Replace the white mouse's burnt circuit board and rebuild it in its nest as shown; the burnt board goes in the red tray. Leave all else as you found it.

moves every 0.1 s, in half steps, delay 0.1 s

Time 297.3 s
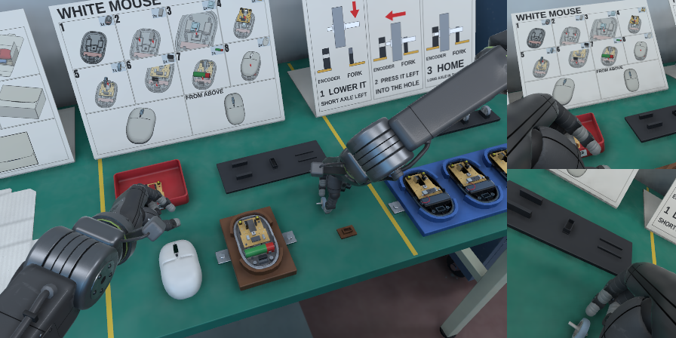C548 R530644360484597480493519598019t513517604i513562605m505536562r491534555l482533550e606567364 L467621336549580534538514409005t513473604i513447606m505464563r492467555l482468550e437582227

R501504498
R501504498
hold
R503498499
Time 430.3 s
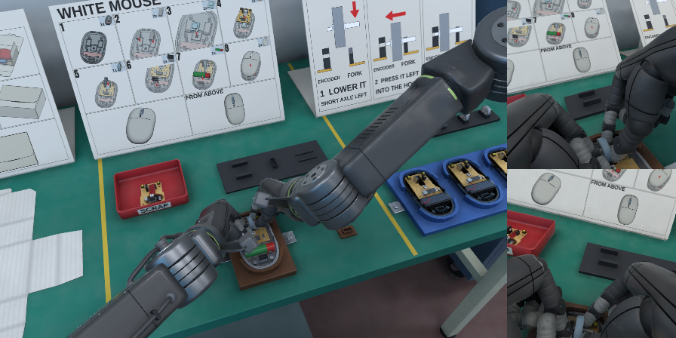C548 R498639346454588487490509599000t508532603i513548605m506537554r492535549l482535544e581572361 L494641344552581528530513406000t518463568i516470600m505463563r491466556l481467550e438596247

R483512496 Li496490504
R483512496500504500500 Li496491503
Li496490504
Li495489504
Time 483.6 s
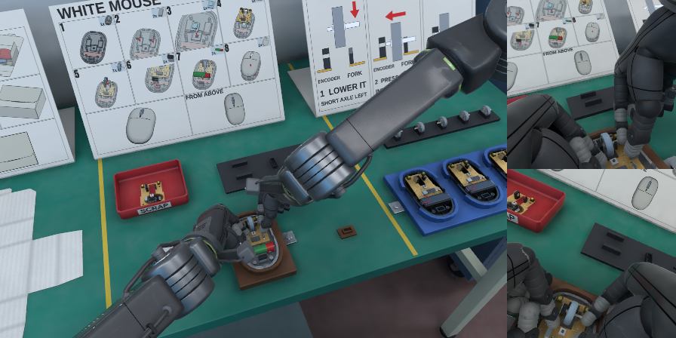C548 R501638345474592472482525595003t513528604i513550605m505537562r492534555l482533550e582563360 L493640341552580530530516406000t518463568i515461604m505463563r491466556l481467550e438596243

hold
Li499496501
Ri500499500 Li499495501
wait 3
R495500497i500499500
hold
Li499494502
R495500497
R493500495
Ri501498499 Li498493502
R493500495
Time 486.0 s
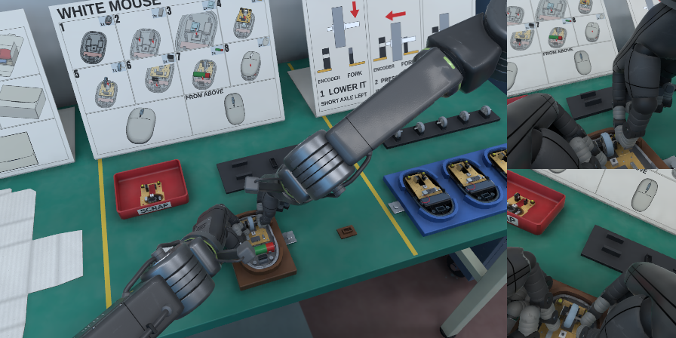C548 R501638345474592472482524595000t513536602i513548605m505537559r492534552l483533548e582563360 L493640341552580530530516406000t518463568i515461604m505463563r491466556l481467550e438596243

R503492499509498516500m500500497r500500498l500500498
R499496502507498517500r500501498
R498498503507498517500m500500498l500501499
R497502505507498517500t500501500l500501499 Li498491502
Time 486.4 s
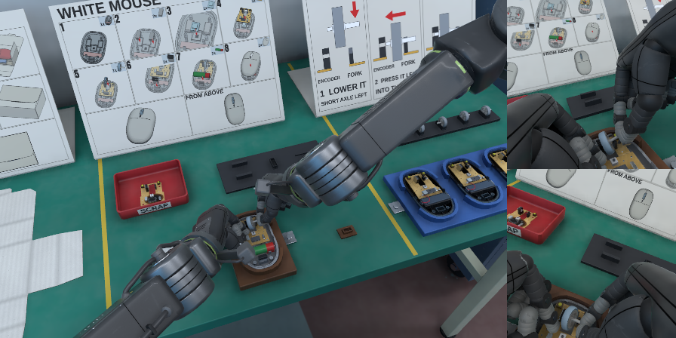C548 R501636345466591476479518596000t513536602i514546604m506537556r492534550l482533545e584564361 L493640341552580530530516406000t518463568i514460605m505463563r491466556l481467550e438596243

R497502505509498516500r499501499
R497504505509498516500l500501499
R498502503509498516500t499495502i499504502m500500508r500499507l500499506
R499502502t499498501i499502501m500500507r500499507l500499506 Li498490502
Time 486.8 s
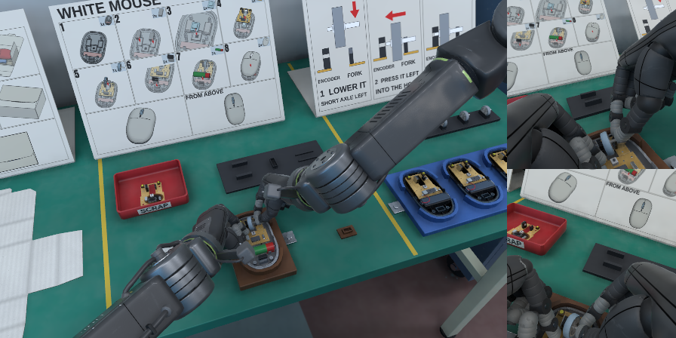C548 R500637346458588479476511597000t513535603i514545604m506537555r491535549l482534544e586566362 L493640341552580530530516406000t518463568i514460605m505463563r491466556l481467550e438596243

R499504502503498507500t500504499i500497499m500500503r500500503l500499503
R498506499t500498501i500501501m500500502r500500502l500500501
Ri500502501r500500501
hold
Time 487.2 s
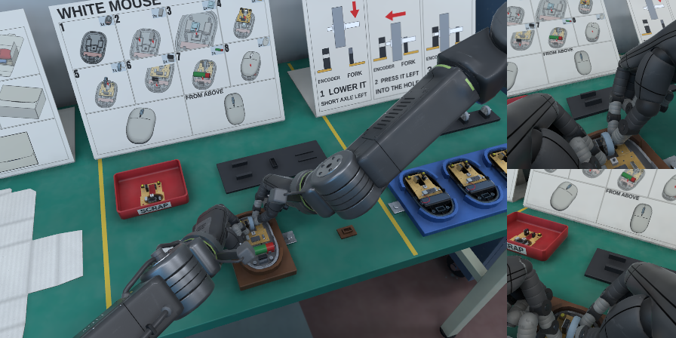C548 R499637346453586481475508597000t513535603i514546605m506537561r492534554l482533549e587568362 L493640341552580530530516406000t518463568i514460605m505463563r491466556l481467550e438596243

Rt500498500
hold
hold
Ri499501500
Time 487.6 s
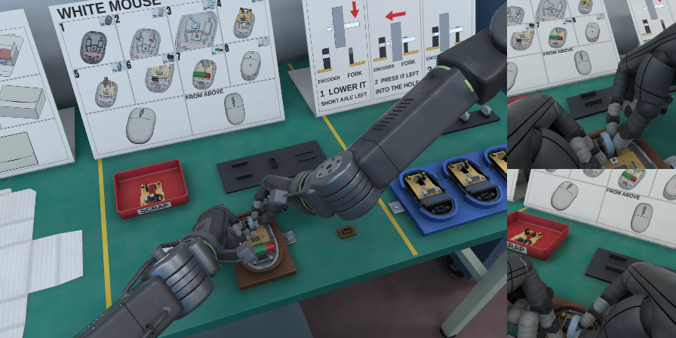C548 R499638346453586481475508596000t513531604i514548605m506537563r492534555l482533550e587568362 L493640341552580530530516406000t518463568i514460605m505463563r491466556l481467550e438596243

hold
R501500503 Li498489502
hold
R501502506502500501500
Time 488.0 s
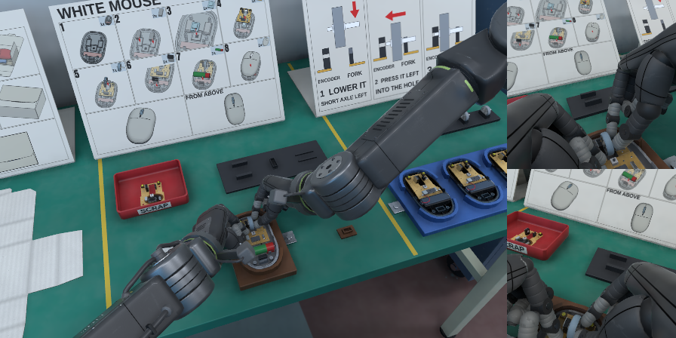C548 R499638346453586481475508596000t513531604i513549605m506537563r492534555l482533550e587569362 L493640341552580530530516406000t518463568i514460605m505463563r491466556l481467550e438596243

R501504503i500499500
R502506501504502501500
hold
R503504499504500501500
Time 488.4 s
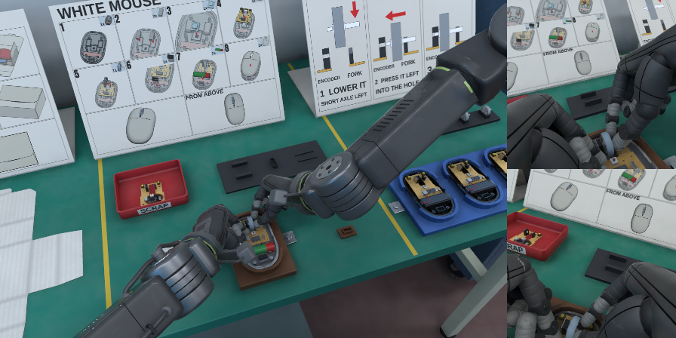C548 R499638347453586482475507597000t513530604i513548605m506537563r492534555l482533550e587569363 L493640341552580530530516406000t518463568i514460605m505463563r491466556l481467550e438596243

R500504500503500502500
R500504500503502502500
R500504500502504501500
R500502500500506500500
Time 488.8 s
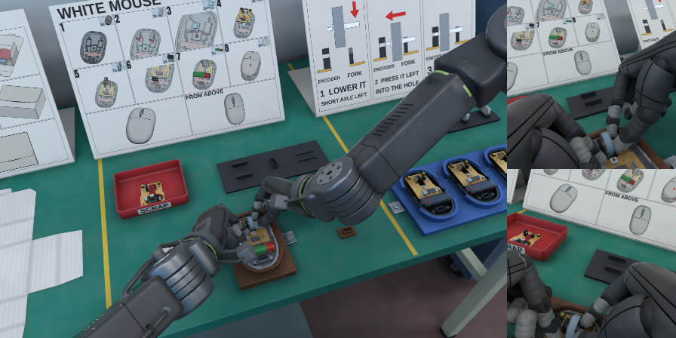C548 R499639347452586484475504597000t513530604i513548605m506537563r492534555l482533550e586570363 L493640341552580530530516406000t518463568i514460605m505463563r491466556l481467550e438596243

Ri500501500
R498502499500504500500
hold
R500502500 Li497489502
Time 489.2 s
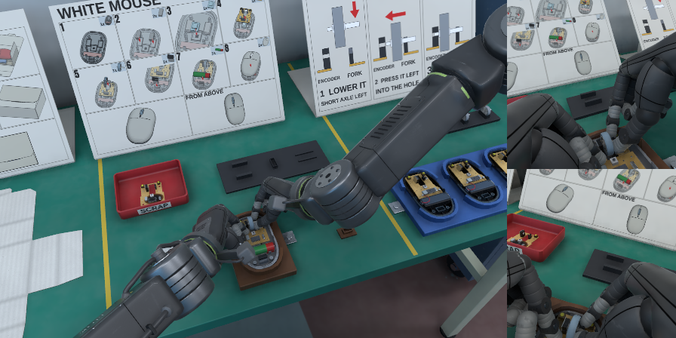C548 R499639347452586486478504597000t512530604i513548605m506537563r492534555l482533550e585570362 L493640341552580530530516406000t518463568i514460605m505463563r491466556l481467550e438596243

hold
Rt501502500
hold
R498502499500506500500
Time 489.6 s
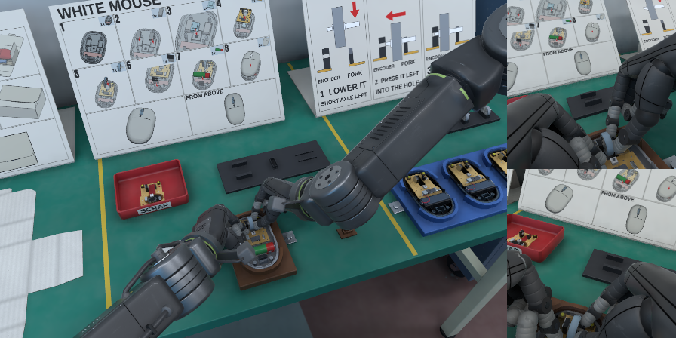C548 R499639347452586486479504598000t512530605i514548605m506537563r492534555l482533550e585570362 L493640341552580530530516406000t518463568i514459605m505463563r491466556l481467550e438596243

R497502498500510500500 L500510500
R495502497500514500500 L500512500
R495504497500516500500i499501501e477500491
R492504497500516500500 Li497489502
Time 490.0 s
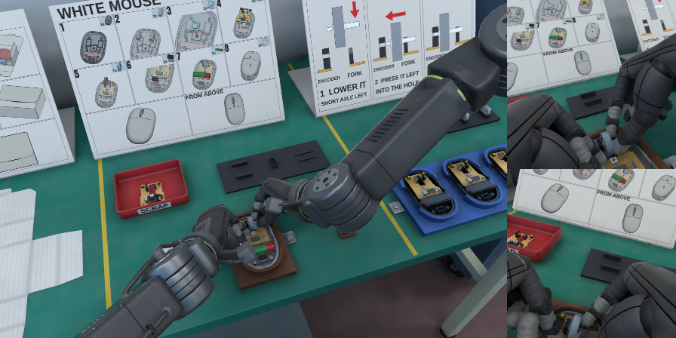C548 R499639347451586488483504598000t511530605i513549605m506537563r492534555l482533550e584571362 L493640341552580530530516406000t518463568i514459605m505463563r491466556l481467550e438596243

R492504497500518500500t503501500
R491504499498518499500e472498491
R489504498498516499500
Rt506500500i500499499e475494490
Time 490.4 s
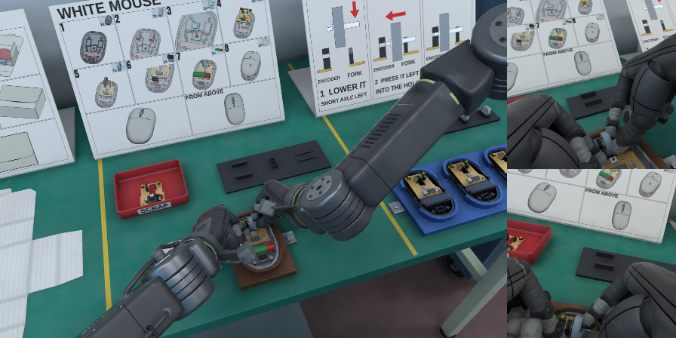C548 R498639346450586493493504600000t510531604i513549606m506537563r492534555l482533550e580570360 L493640341551580530529517406000t518463568i514459605m505463563r491466556l481467550e438596243

R491506499500506500500
Rt508499500 Li498489502
hold
Rt509499501 Li497488502
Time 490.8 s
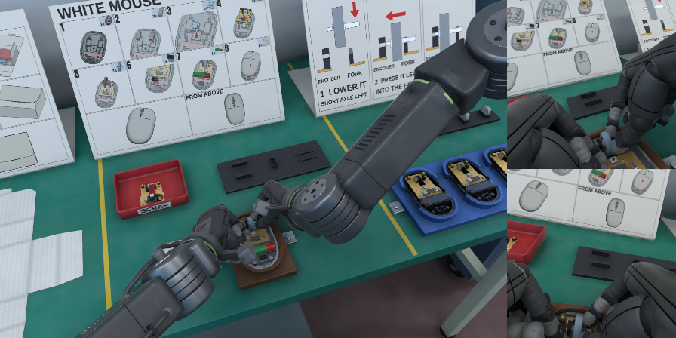C548 R498639346450587495498504600000t509531604i513549605m506537563r492534555l482533550e578569359 L493640341551580530530516406000t518463568i514459605m505463563r491466556l481467550e438596243

Rt507499501i500498500
R491504499t505504499i501494498m500500498r500500499l500500499
R487504498500502500500t504505499i501492498m500500497r500500497l501500498
R486504495499504502500i501493498e484498491
R486504495m500500497r500500498l501500498e479492488
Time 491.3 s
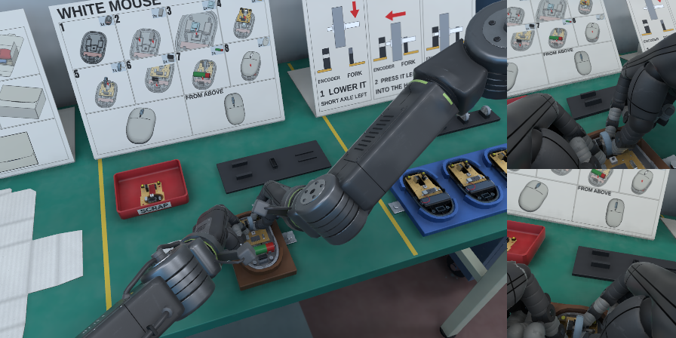C548 R498639346451587495498504600000t508532603i513549606m506537560r492534554l482533548e577569359 L493640341551580530530516406000t518463568i514459605m505463563r491466556l481467550e438596243

R485506494501504503500r500500498l500500498e476486486
R482506495502504501500t505502500i501494498m500500497r500500498l500500498 Li497488502
Ri501495498l500501499
Rt506500500r500501499 Li497488502
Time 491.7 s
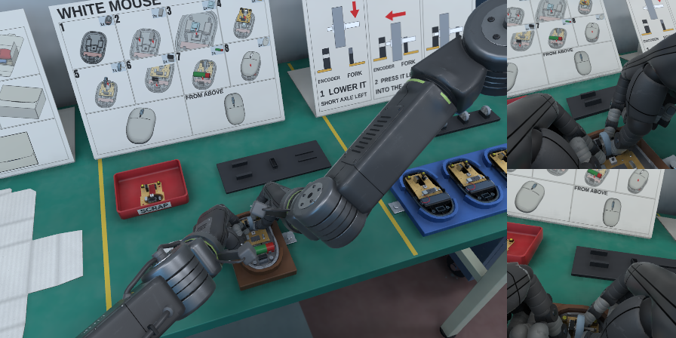C548 R498639346450586497501504600000t507533603i513550606m506537557r492534551l482533546e575567358 L493640341551581530530517406000t518463568i514458605m505463563r491466556l481467550e438596243

hold
Rt506503500i501492498
Ri501491497m500500499r500501499l500500499
Rr500501498
R482506498500502500500m500501498
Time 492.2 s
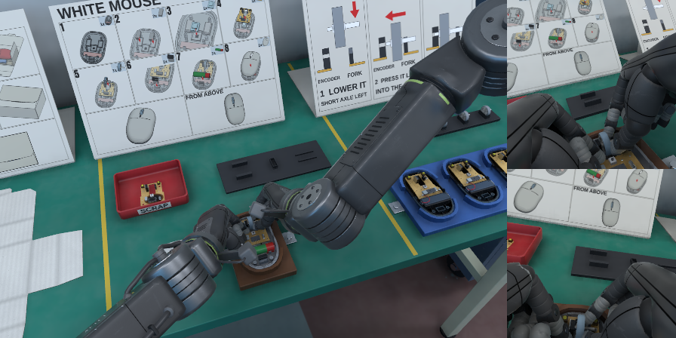C548 R498639346450587498502504600000t507533603i513550605m506537556r492535550l482534545e574566357 L494640341551580530530517406000t518463568i514458605m505463563r491466556l481467550e438596243

R479506495500506500500l500501499e478500490
R476506496499510502500 Li498489502
R475508495499510502500e466494482
R473508493499510502500e466490479
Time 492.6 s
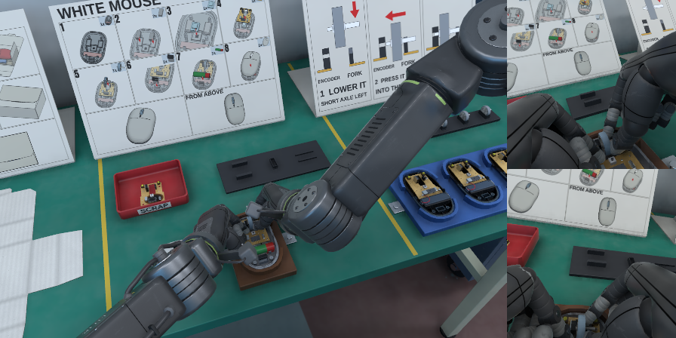C548 R497639345450587500506504600000t505534602i513551605m506538555r492535549l482535544e573566357 L494640341551581530530517406000t518463568i514457605m505463563r491466556l481467550e438596243

R470508494500510500500
hold
hold
Re486502493 Li498491501
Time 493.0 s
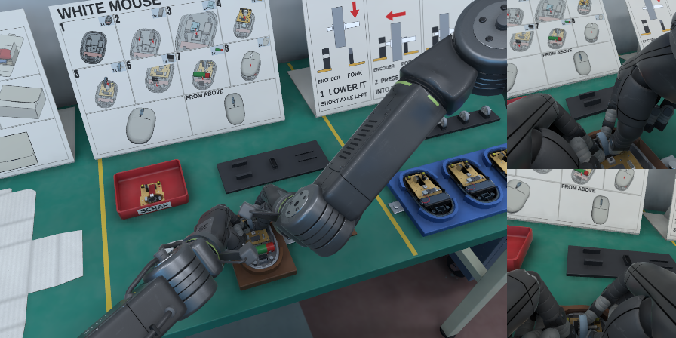C548 R497639345451587503512504599000t504536601i513552606m506538555r492535549l482535544e569564354 L494640341551581530530517406000t518463568i514456606m505463563r491466556l481467550e438596243

R475508497501498503500
Li498492501
hold
R475510497499498502500
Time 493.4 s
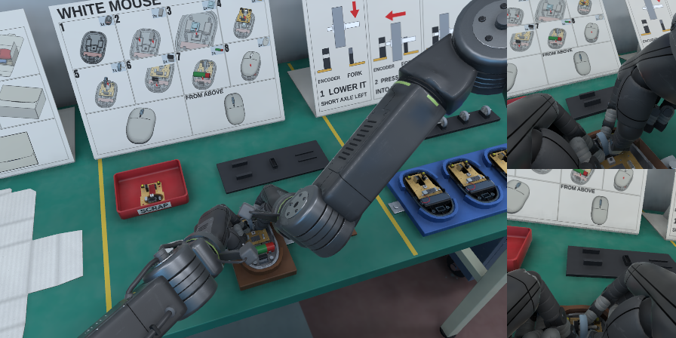C548 R497639345451587503512504599000t503536601i513552606m506538554r492535549l482535544e569563353 L494640341551581530530517406000t518463568i514456606m505463563r491466556l481467550e438596243

R475510497494498501500 L496514499
R474510499493500500500 Li498493501
R476510500488500499500 L497514498i499494501
R474510502488500499500 L497516498i499495500
R474512502488500499500 L498516496
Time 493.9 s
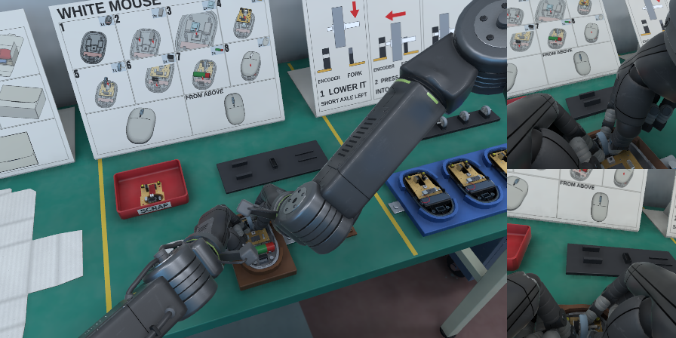C548 R497639345451587501513507599000t503536601i513552606m506538554r492535549l482535544e569563354 L494640341551581530530517406000t518463568i514456606m505463563r491466556l481467550e438596243

R474512499488500499500 Li499496500
R474512499488502496500 Li499497500
R474512499488502496500
R474512499491500499500 Li499498500
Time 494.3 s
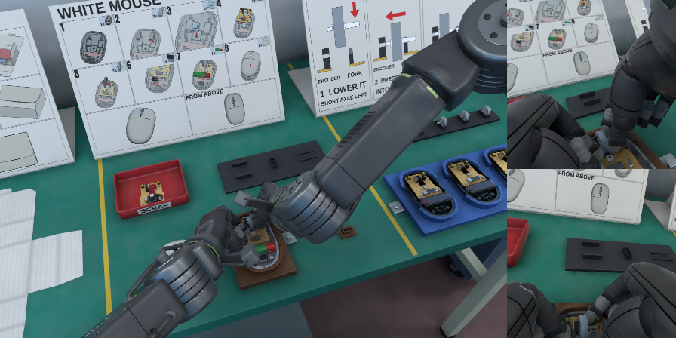C548 R497639345453588496515513598000t503536601i513552605m506538554r492535549l482535544e571564355 L494640340551580531530517406000t518463568i514454606m505463563r491466556l481467550e438596242

hold
Li499499500
hold
Li500500499
Li500500499
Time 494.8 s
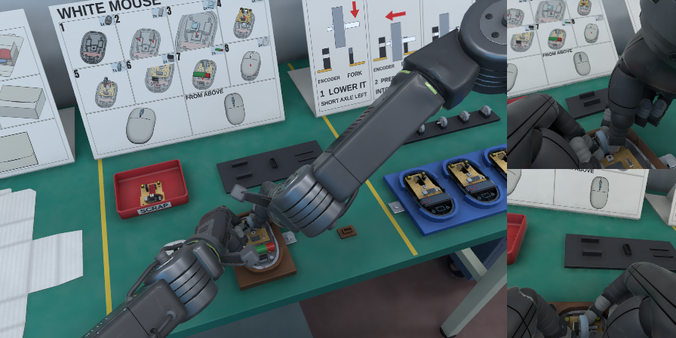C548 R497639346454589493516516597000t503536601i513551605m506538554r492535549l482535544e571564355 L494640340551580531530517406000t518463568i514454606m505463563r491466556l481467550e438596242

R478512497501494503500 Li500501499
R480512498502488504500 Li500501499
R481510496503484502500 Li500502499
R481510496503482502500 Li500502499
R482510497503482502500 Li500503499
